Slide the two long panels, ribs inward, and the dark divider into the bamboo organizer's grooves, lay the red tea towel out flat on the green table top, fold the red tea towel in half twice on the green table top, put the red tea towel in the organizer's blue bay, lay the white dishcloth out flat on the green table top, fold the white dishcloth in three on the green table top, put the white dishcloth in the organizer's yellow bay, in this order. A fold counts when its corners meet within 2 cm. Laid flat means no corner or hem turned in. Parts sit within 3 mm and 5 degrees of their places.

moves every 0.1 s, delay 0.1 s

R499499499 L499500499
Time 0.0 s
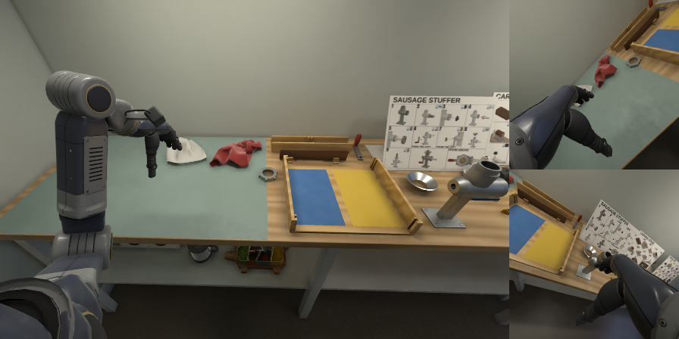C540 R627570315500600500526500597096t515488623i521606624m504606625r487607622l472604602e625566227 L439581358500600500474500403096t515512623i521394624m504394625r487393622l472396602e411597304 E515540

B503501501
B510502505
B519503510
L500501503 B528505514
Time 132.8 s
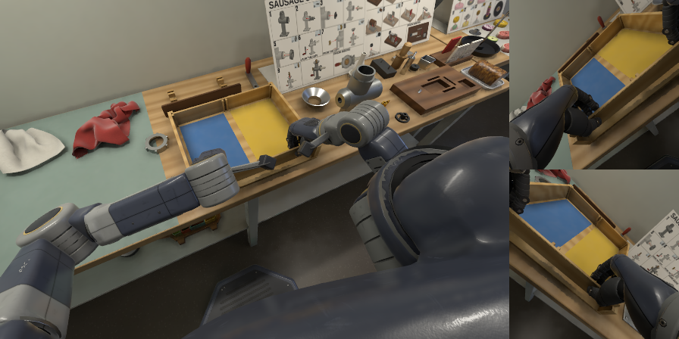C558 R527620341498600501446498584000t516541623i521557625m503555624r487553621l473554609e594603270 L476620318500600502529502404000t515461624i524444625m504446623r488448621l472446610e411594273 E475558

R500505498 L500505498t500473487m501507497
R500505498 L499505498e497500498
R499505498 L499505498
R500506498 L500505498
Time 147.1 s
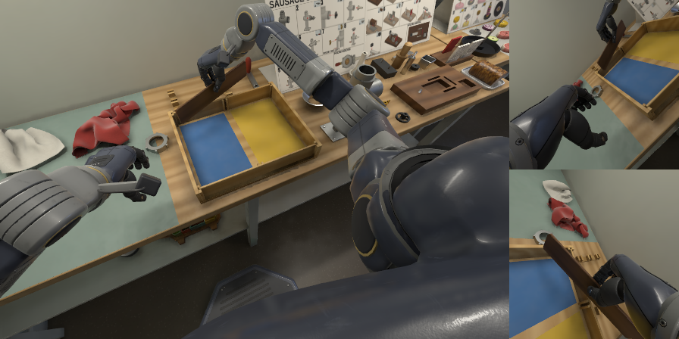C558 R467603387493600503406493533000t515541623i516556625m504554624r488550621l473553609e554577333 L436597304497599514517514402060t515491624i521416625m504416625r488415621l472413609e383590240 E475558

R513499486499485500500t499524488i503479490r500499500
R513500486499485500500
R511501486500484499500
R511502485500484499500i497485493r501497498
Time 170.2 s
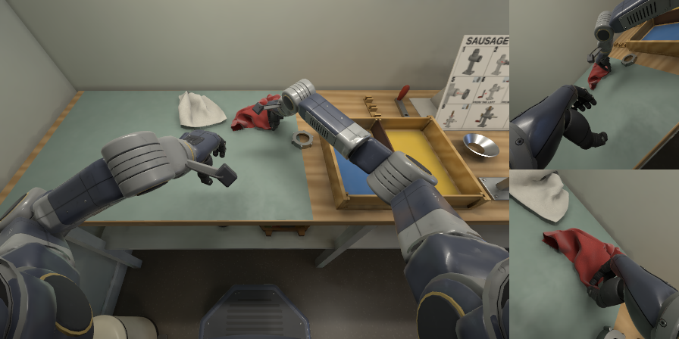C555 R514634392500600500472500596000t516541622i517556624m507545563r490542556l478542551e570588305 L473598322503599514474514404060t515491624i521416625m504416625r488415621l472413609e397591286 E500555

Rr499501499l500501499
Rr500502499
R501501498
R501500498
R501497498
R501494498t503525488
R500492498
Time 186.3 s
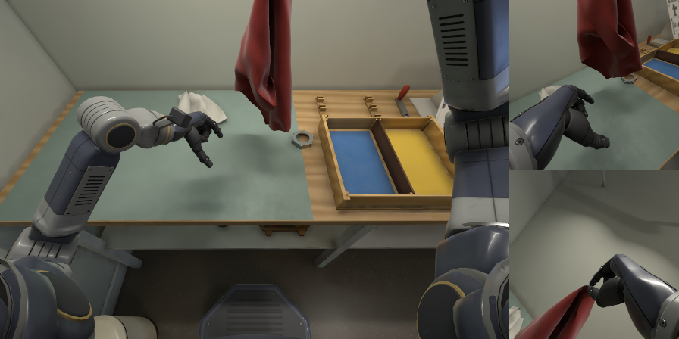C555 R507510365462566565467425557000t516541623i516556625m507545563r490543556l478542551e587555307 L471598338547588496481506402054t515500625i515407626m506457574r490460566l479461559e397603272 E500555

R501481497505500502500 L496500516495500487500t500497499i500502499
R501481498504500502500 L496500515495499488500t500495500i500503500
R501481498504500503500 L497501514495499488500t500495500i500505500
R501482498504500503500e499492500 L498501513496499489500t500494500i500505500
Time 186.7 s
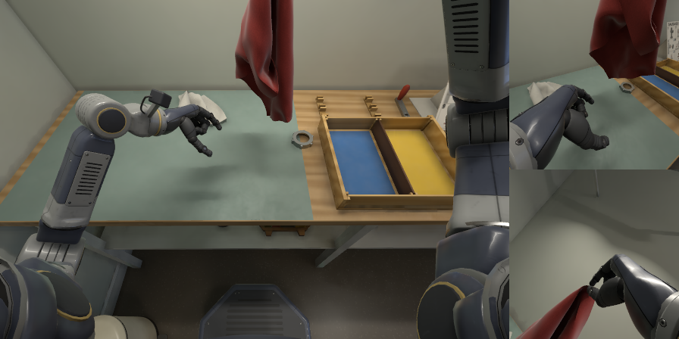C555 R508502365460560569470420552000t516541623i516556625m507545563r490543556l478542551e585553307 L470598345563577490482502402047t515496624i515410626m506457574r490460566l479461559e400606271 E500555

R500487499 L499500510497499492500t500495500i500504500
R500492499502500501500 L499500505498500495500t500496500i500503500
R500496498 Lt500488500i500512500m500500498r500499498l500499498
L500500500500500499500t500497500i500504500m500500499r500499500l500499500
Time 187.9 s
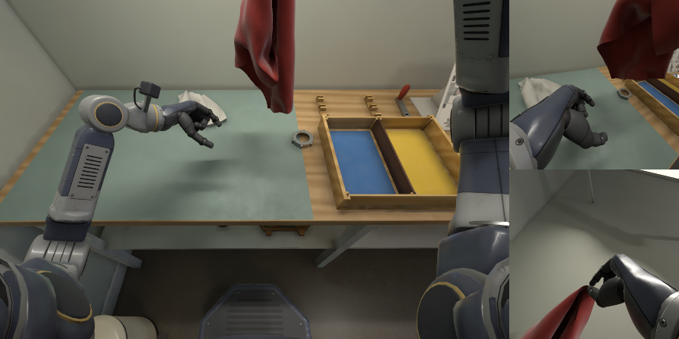C555 R508497365459557571472418549000t516541623i516556625m507545563r490543556l478542551e585551307 L470597348569571487482500402040t515491624i515416626m506457574r490459566l479461560e401607271 E500555

hold
hold
hold
hold
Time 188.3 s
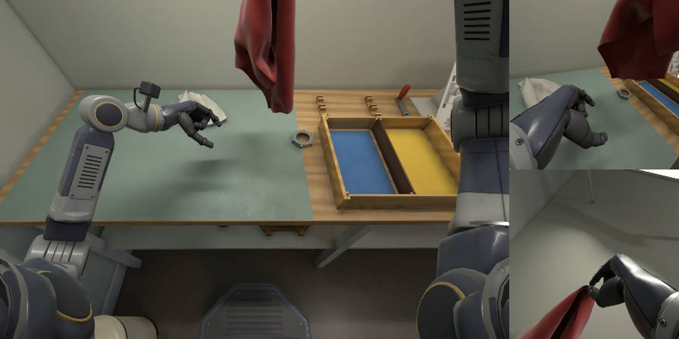C555 R508497365459557571472418549000t516541623i516556625m507545563r490543556l478542551e585551307 L470597348569571487482500402040t515491624i515416626m506457574r490459566l479461560e401607271 E500555

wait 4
L502495499500499498500t500499500i500501500
L504490500499499495500t500498500i500502500
L506483502499500491500t500494500i500504500l500500499e501496505
L508476503498499488500t500497500i500502500l501500500
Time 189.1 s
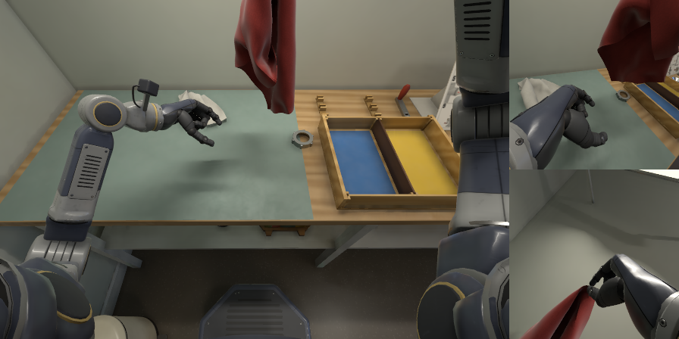C555 R508497365459557571472418549000t516541623i516556625m507545563r490543556l478542551e585551307 L471594348573567487483500401038t515489624i515417626m506457574r490459566l479461560e401607272 E500555

L509472503498499486500t500495500i500505500l500500499
L510471503498499485500t500488499i501513499m500500497r500500497l500500498
L511472503498499485500t500499500i500502500m501500500r500501500l500500501
R500499499 L511473503498498485500t500492499i500508499m500500498r500500498l500500499
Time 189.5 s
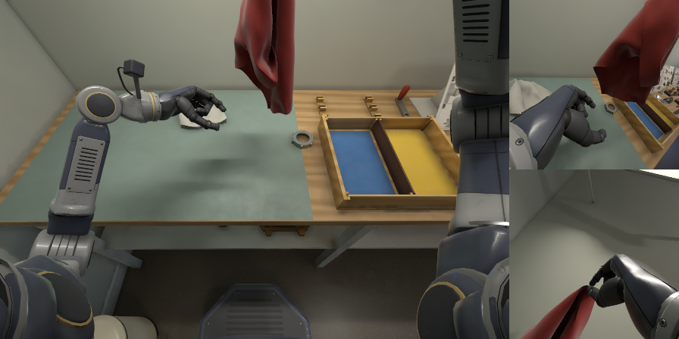C555 R508498365459557571472418549000t516541623i516556625m507545563r490543556l478542551e586551307 L476580350587547486485500401023t515480624i516427625m506457573r490460565l479461558e404607275 E500555

L513476503498499486500t500504500i500496500m500500502r500500502l500500501
L516479503498499487500t500502500i500498500r500500501
L518483503498499489500e507500506
L519485501499500490500
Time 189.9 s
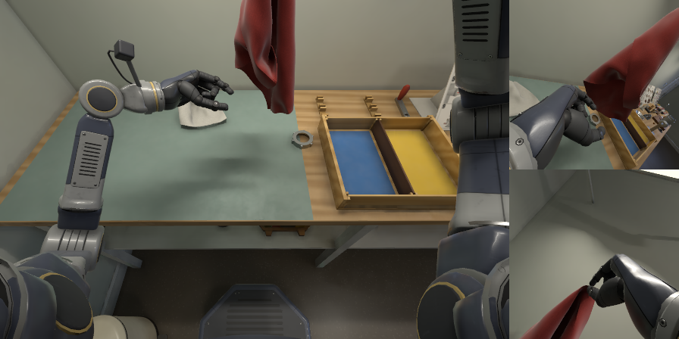C555 R508498365459557571472418549000t516541623i516556625m507545563r490543556l478542551e585551307 L483571352595529487486500401027t515482624i515424625m506457574r490460566l478461559e407607278 E500555

L519486501499500490500
L519488501499500491500
L514490500499500493500
L509494499499500496500
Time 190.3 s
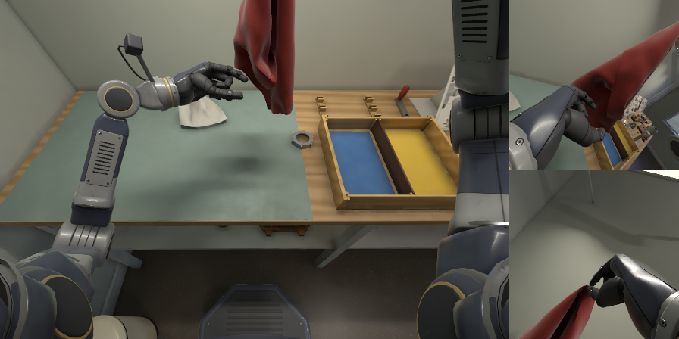C555 R508498365459557571472418549000t516541623i516556625m507545563r490543556l478542551e585551307 L491565353598516486486500401027t515482624i515424625m506457574r490460566l478461559e411609280 E500555

L504497499500500498500
hold
hold
L502499498
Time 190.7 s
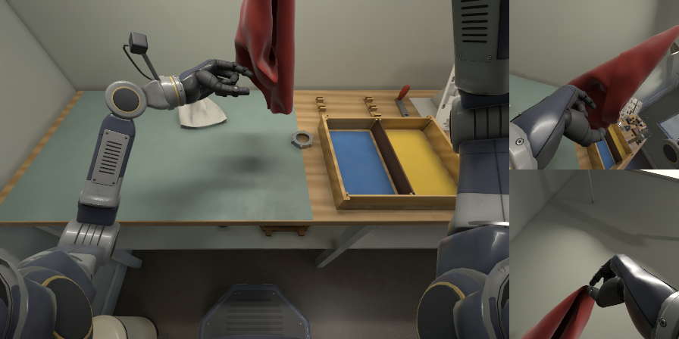C555 R508498365459557571472418549000t516541623i516556625m507545563r490543556l478542551e585551307 L492564353598514486486500401027t515482624i515424625m506457574r490460566l478461559e412609280 E500555

L505498498t500499500
L510498498i500501500
L514499498
L515499497t500495500i500505500m500500499r500500499l501500499
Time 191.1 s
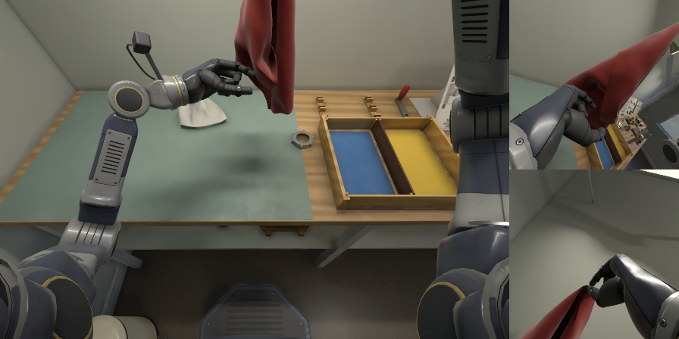C555 R508498365459557571472418549000t516541623i516556625m507545563r490543556l478542551e585551307 L495564353598514486486500401026t515482624i515424625m506457574r490460566l478461559e413608282 E500555

L515499497t500500501i499500500m500499500r499500500l501500500
L515499497t500496500i500504500m500500499
L515499497t500502500i500499500m500500501r500500501l500500501e502498505
L511499498t500501500
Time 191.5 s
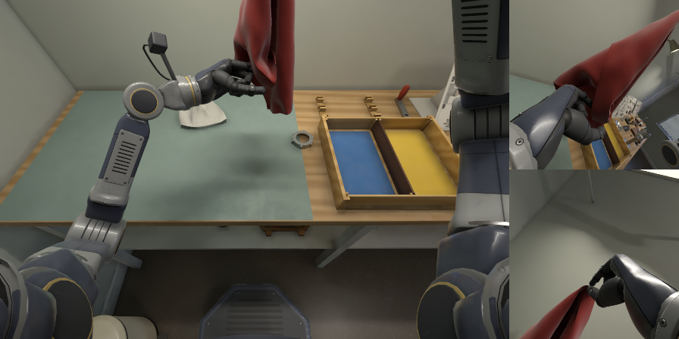C555 R508498365459557571472418549000t516541623i516556625m507545563r490543556l478542551e585551307 L502564352598514486486500401022t515479625i515427625m506456574r490460566l479461559e414608284 E500555

L506499499
hold
hold
L500500498
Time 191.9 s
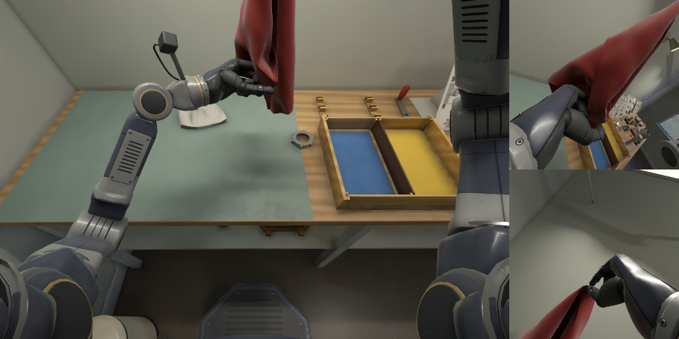C555 R508498365459557571472418549000t516541623i516556625m507545563r490543556l478542551e585551307 L504564352598514486486500401025t515481625i515426625m506457575r490460566l479461560e415608284 E500555

hold
Lt500495500i500504500
L500499499i500505500
Lt500499500i500501500
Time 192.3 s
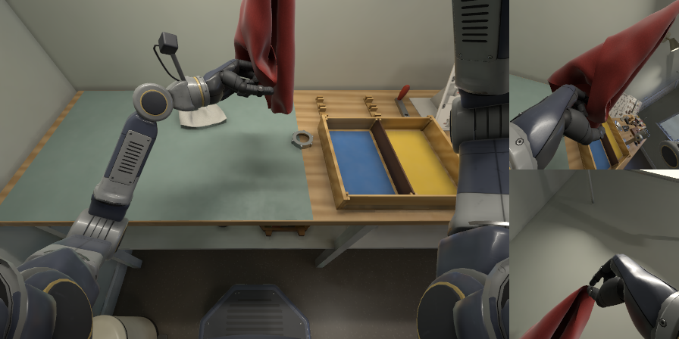C555 R508498365459557571472418549000t516541623i516556625m507545563r490543556l478542551e585551307 L504564352598514486486500401020t515477625i515429625m506457575r490460566l479461560e415608284 E500555

Lt500492499i500507499m500500499r500500499l500500499
Lt500497500i500503500l501500500
Lt500496500i500504500l501500500
Lt500498500i500503500
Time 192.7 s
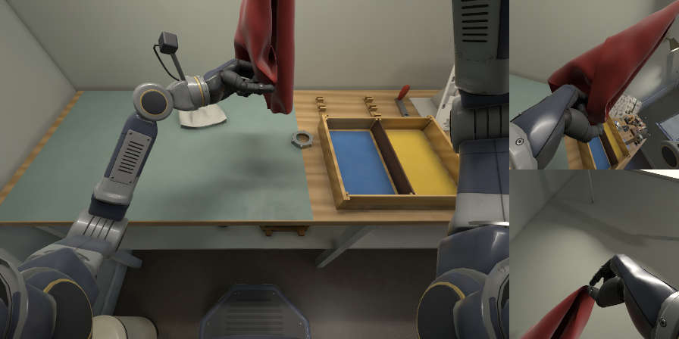C555 R508498365459557571472418549000t516541623i516556625m507545563r490543556l478542551e585551307 L504564352598514486486500401014t515473624i516432625m506457574r490460566l479461560e415608284 E500555

Lt501491498i501509498m500500499l500500499
Lt500498500i500502500m500500501l499500500
Lt500493499i500506499m500500499l500500499
Lt499501501i499499501m500500501r500500501l500500501
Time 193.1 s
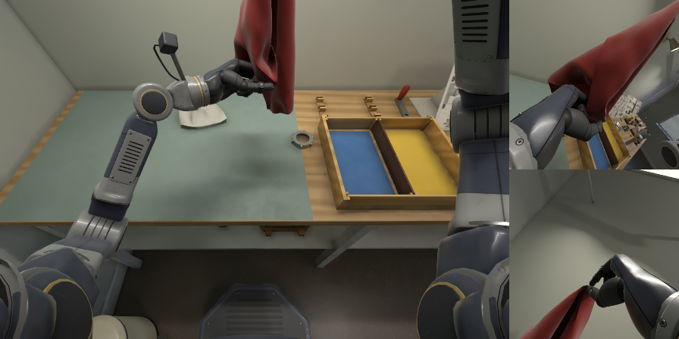C555 R508498365459557571472418549000t516541623i516556625m507545563r490543556l478542551e585551307 L504564352598514486486500401006t516468624i516438625m506457574r490460565l478461559e415608284 E500555

Lt500498501i500502501
Lt500501500i500499500
Lt501489497i502510497m500500499r500499498l500500498
Lt500497500i500503500m500499500r500499500l501500500
Lt499498501
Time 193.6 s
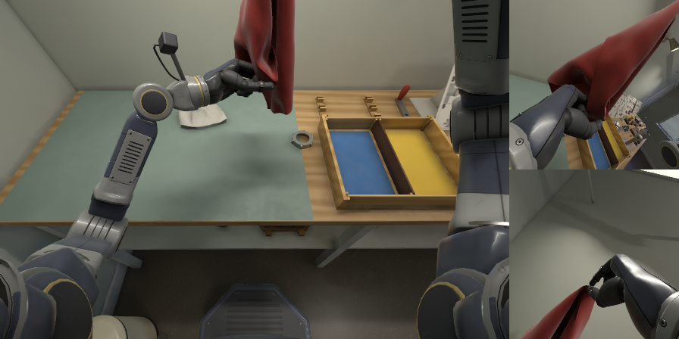C555 R508498365459557571472418549000t516541623i516556625m507545563r490543556l478542551e585551307 L504564352598514486486500401000t516461623i517444624m506457573r490459565l479461559e415608284 E500555

Lt499501502i499499502m500500501r500500501l500500501
Lt500497500i500503500
Lt500495500i500505500
Lt500494500i501505500
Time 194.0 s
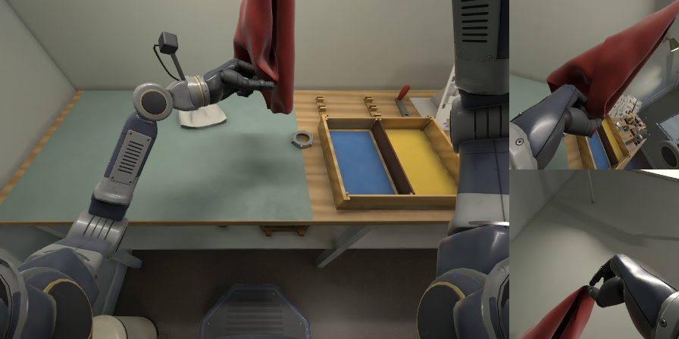C555 R508498365459557571472418549000t516541623i516556625m507545563r490543556l478542551e585551307 L504564352598514486486500401000t515461624i516445626m506456574r490459566l478461560e415608284 E500555

Lt500495500i501505500
Lt500494500i501507499
Lt500493499i501508498
Lt501489496i502512496m500500499r500500499l500500499
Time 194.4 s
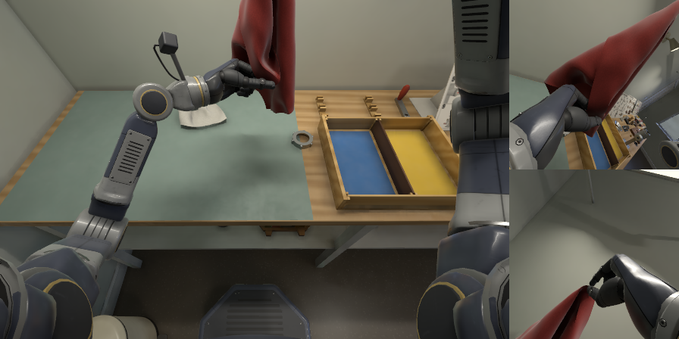C555 R508498365459557571472418549000t516541623i516556625m507545563r490543556l478542551e585551307 L504564352598514486486500401000t515459626i516445626m506456574r490459566l478461560e415608284 E500555

Lt502475490i504525489m500500497r500500497l501500497
Lt504464483i507535481
Lt504462482i507536480m500500497r500500497l501499497
Lm500500497r500500497l501500497
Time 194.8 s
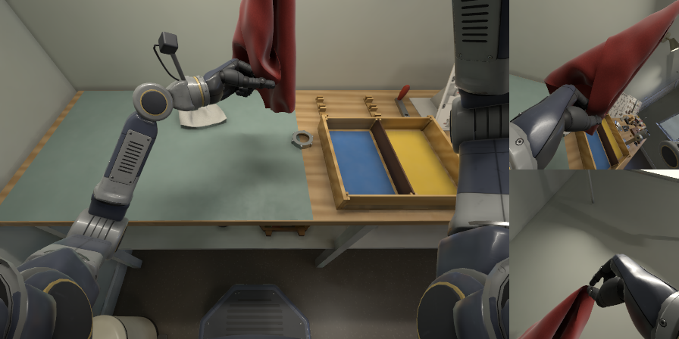C555 R508498365459557571472418549000t516541623i516556625m507545563r490543556l478542551e585551307 L504564352598514486486500401000t515458626i517447626m506456571r490459563l479461557e415608284 E500555

Lm500500497l500500498
Lm500500497r500500497l500500498
Lm500500497r500500497l500500498
Lm500500497l500499498
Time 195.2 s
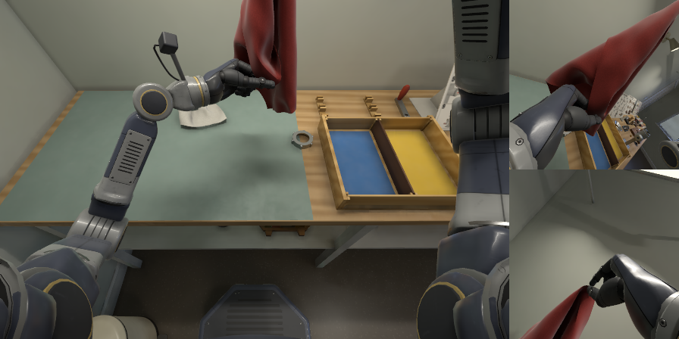C555 R508498365459557571472418549000t516541623i516556625m507545563r490543556l478542551e585551307 L504564352598514486486500401000t515458626i516447626m506456567r491460559l479461553e415608284 E500555

Lm500500497r500499497l500499498
R501501498 L497497499m500500497
R501502497499500499500 L493495499500500501500m500499498l500499499
R502504497 L487491500500500502500m500499498r499499499l500499499
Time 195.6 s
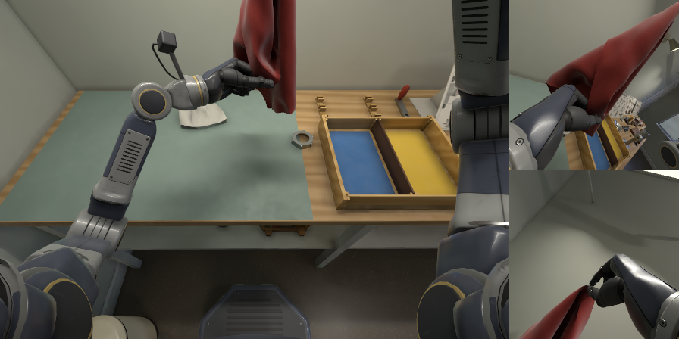C555 R508499365459558571471418550000t516541623i516556625m507545563r490543556l478542551e586551307 L503563352598515486486500401000t515458626i516447626m506456564r491459557l479459552e414607285 E500555

R503505496498500499500 L482487500501500503500
R503506496 L479485500501500503500r499499499
R503507495498500499500 L479485500500500503500r500499499
R504508495498500499500 L478485501500500503500
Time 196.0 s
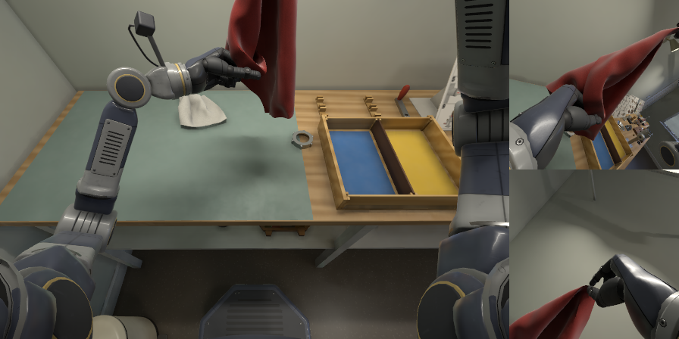C555 R510502363460561569470420553000t516541623i516556625m507545563r490543556l478542551e587552306 L493556353597520486486500401000t515458626i516447626m506455563r490458556l478459551e410603286 E500555

R504507496498500499500 L479485501501500503500e486485505
R504507496498500499500 L480485501501500503500r500499500
R504507495498499498500 L480484500500500504500
R505510495497499498500 L482481500500501504500
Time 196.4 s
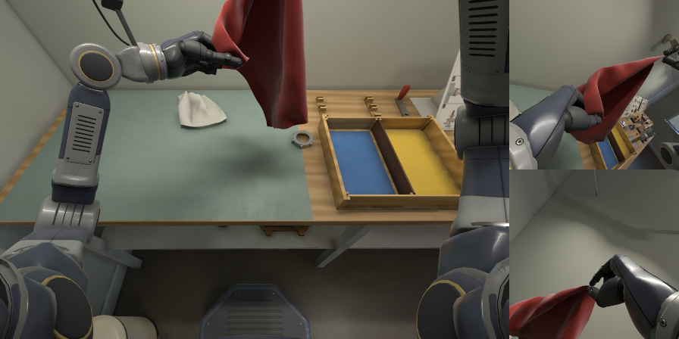C555 R511506362461564566468423555000t516541623i516556625m507545563r490543556l478542551e589554305 L484549354596525486486500401000t515458626i516447626m506455563r490457556l478459551e404596288 E500555

R505514495497500498500 L484479501501501504500
R504520495496500498500 L488475501501501505500
R503525495495500497500 L491471500501501505500
R502526495495500497500 L494470500501502506500
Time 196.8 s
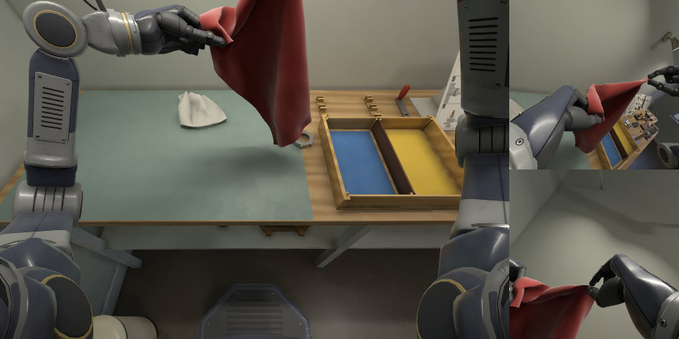C555 R513514360463568563466427559000t516541623i516556625m507545563r490543556l478542551e591558304 L479540355594531485485500401000t515458626i516447626m506455563r490457556l478459551e400585293 E500555

R502527495495500497500e507511494 L494469500501502506500
R503529495495500497500 L493468499502501506500
R504530494495500497500 L492468499502501506500e496464509
R504529494494500497500 L493469500501502506500
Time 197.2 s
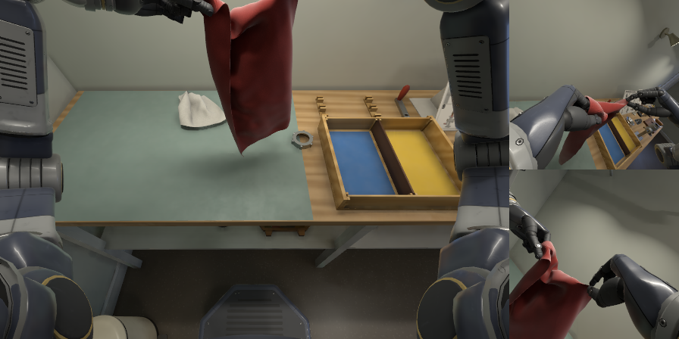C555 R515530358466575557462434565000t516541623i516556624m507545563r490543556l478542551e594565301 L475526355589542484482500402000t515458626i516447626m506455563r490457556l478459551e398570298 E500555

R503529495494500496500 L494469500501502505500
R502528495495500496500 L495470500501501505500
R502525495495500497500 L496471500501501505500
R502518495496500498500 L496477499501501504500
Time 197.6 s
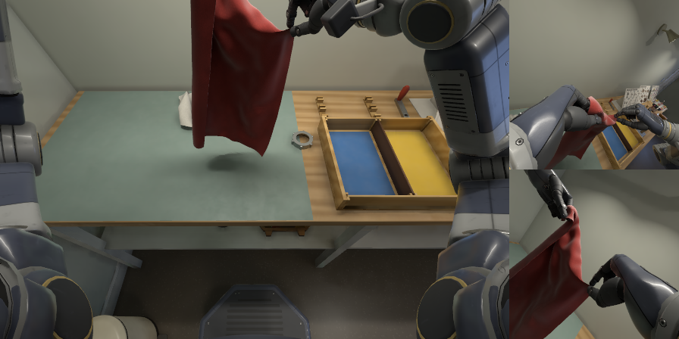C555 R516542356470581550459441570000t516541623i516556624m507545563r490543556l478542551e595571298 L473513355586548482480500402000t515458626i516447626m506455563r490457556l478459551e399556301 E500555

R502512496 L497485498501501503500
R501506498499500499500 L499493498
hold
hold
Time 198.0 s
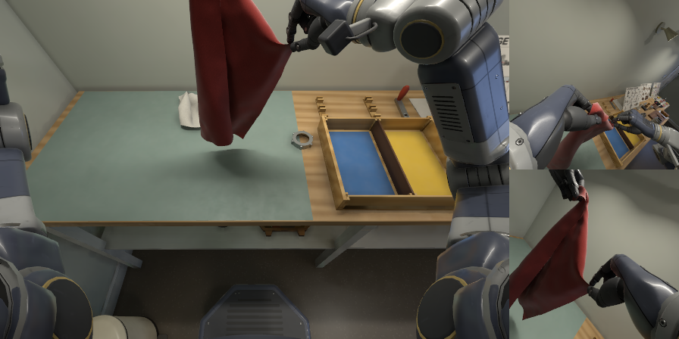C555 R516545356471582549459443571000t516541623i516556624m507545563r490543556l478542551e596573297 L472511355585550482479500402000t515458626i516447626m506455563r490457556l478459551e400551302 E500555

hold
hold
hold
hold
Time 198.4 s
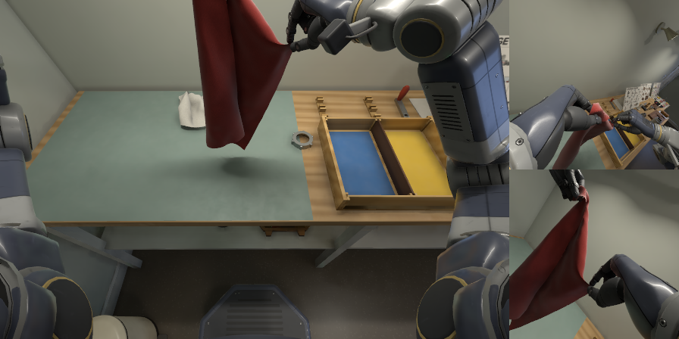C555 R516545356471582549459443571000t516541623i516556624m507545563r490543556l478542551e595573297 L472511355585550482479500402000t515458626i516447626m506455563r490457556l478459551e400551302 E500555

hold
hold
hold
hold
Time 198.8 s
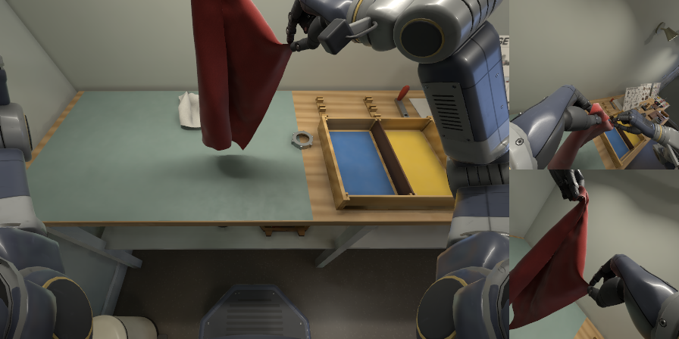C555 R516545356471582549459443571000t516541623i516556624m507545563r490543556l478542551e596573297 L472511355585550482479500402000t515458626i516447626m506455563r490457556l478459551e400551302 E500555

hold
hold
hold
hold
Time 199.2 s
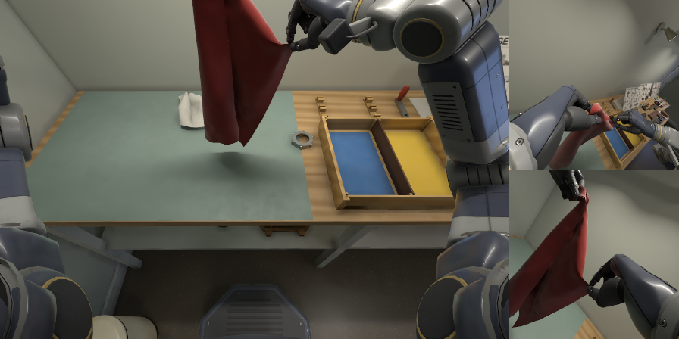C555 R516545356471582549459443571000t516541623i516556624m507545563r490543556l478542551e596573297 L472511355585550482479500402000t515458626i516447626m506455563r490457556l478459551e400551302 E500555

hold
hold
hold
hold
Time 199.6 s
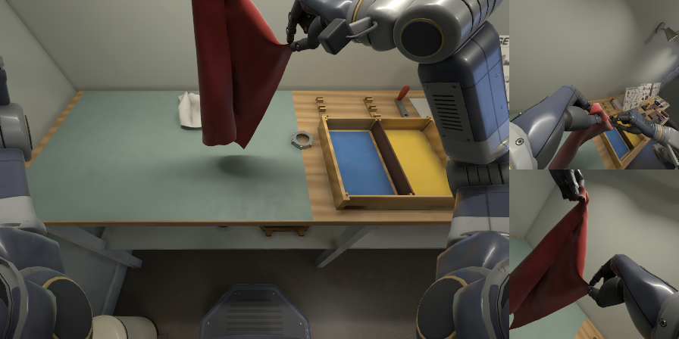C555 R516545356471582549459443571000t516541623i516556624m507545563r490543556l478542551e596573297 L472511355585550482479500402000t515458626i516447626m506455563r490457556l478459551e400551302 E500555

hold
hold
hold
hold
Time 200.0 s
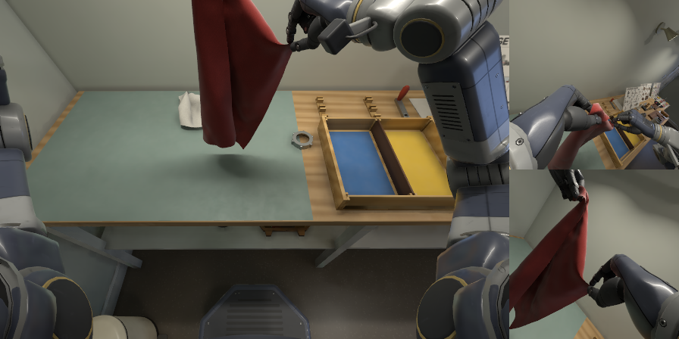C555 R516545356471582549459443571000t516541623i516556624m507545563r490543556l478542551e596573297 L472511355585550482479500402000t515458626i516447626m506455563r490457556l478459551e400551302 E500555

hold
hold
hold
hold
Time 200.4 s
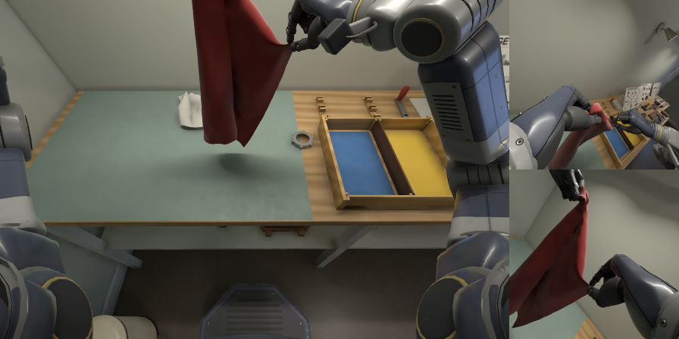C555 R516545356471582549459443571000t516541623i516556624m507545563r490543556l478542551e596573297 L472511355585550482479500402000t515458626i516447626m506455563r490457556l478459551e400551302 E500555

hold
hold
hold
hold
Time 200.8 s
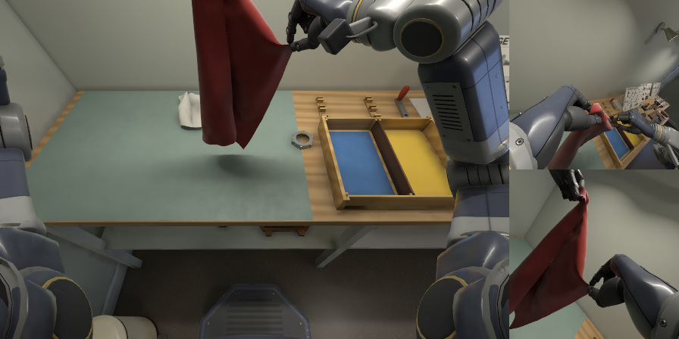C555 R516545356471582549459443571000t516541623i516556624m507545563r490543556l478542551e596573297 L472511355585550482479500402000t515458626i516447626m506455563r490457556l478459551e400551302 E500555

hold
hold
hold
hold
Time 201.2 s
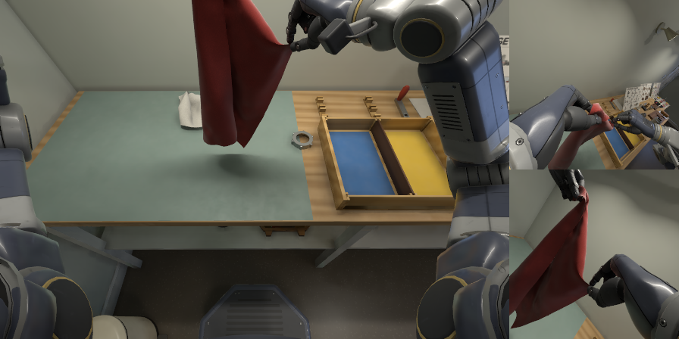C555 R516545356471582549459443571000t516541623i516556624m507545563r490543556l478542551e596573297 L472511355585550482479500402000t515458626i516447626m506455563r490457556l478459551e400551302 E500555

hold
hold
hold
hold
hold
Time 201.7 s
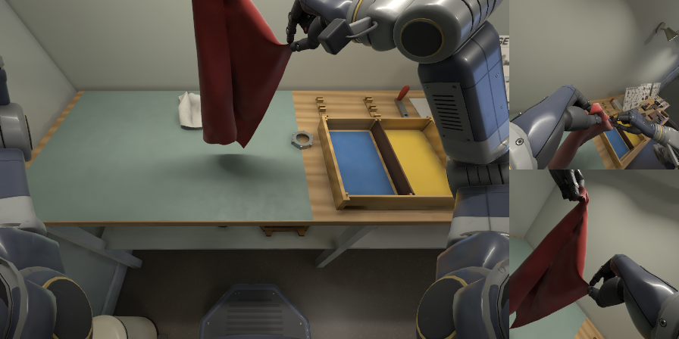C555 R516545356471582549459443571000t516541623i516556624m507545563r490543556l478542551e596573297 L472511355585550482479500402000t515458626i516447626m506455563r490457556l478459551e400551302 E500555

hold
hold
hold
hold
hold
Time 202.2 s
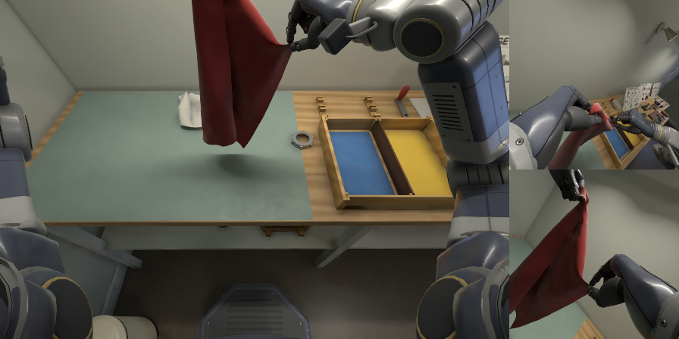C555 R516545356471582549459443571000t516541623i516556624m507545563r490543556l478542551e596573297 L472511355585550482479500402000t515458626i516447626m506455563r490457556l478459551e400551302 E500555

hold
hold
hold
hold
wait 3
